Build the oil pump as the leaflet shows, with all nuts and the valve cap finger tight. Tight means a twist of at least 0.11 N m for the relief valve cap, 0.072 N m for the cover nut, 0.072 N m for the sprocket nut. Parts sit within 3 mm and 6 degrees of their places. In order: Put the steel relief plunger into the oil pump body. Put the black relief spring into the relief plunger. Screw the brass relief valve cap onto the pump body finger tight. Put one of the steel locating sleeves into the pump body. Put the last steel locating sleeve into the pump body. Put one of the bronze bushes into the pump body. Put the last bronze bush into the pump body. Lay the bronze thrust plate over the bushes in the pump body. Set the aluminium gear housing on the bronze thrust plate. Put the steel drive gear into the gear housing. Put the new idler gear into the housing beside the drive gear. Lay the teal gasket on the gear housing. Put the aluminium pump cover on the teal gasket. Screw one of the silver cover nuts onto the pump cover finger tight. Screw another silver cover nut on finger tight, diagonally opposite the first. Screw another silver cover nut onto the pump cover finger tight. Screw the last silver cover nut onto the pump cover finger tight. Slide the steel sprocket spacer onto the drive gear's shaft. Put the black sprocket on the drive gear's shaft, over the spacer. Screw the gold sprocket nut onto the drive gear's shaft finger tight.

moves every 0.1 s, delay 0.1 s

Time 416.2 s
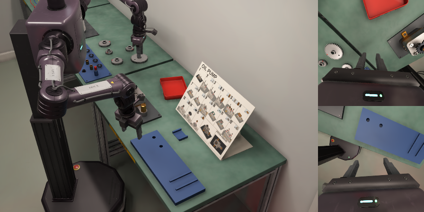C540 R469780528505600507582500443074e411691478 L470780693499600500475500403029e415685735

R503497476492501504500e511497504
R501497487495500502500
R500498495498500501500
hold
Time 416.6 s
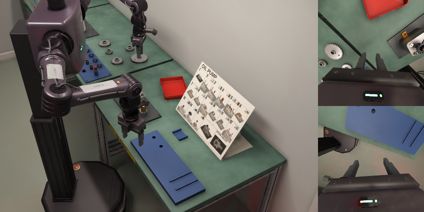C540 R470780521500600500582500442074e413690478 L470780693500600500474500403029e415685735

R499500500
hold
hold
hold
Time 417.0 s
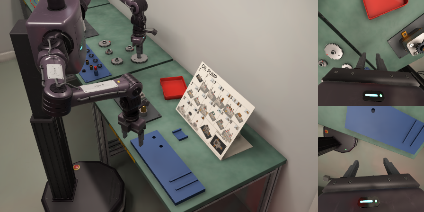C540 R470780521500600500582500442074e414690478 L470780693500600500474500403029e415685735

hold
hold
hold
hold
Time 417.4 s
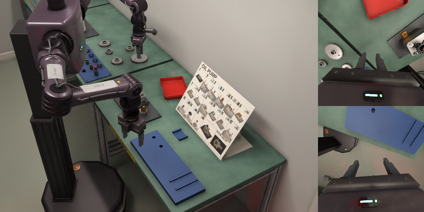C540 R470780521500600500582500442074e414690478 L470780693500600500474500403029e415685735

done
